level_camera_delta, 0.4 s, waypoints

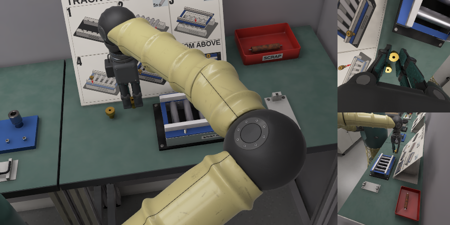R -152 784 761, 0 100 0, 14 0 -99, 22. Camera 1700, -5 74 67, 100 7 0

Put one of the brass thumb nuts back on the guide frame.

R522456506500500500491
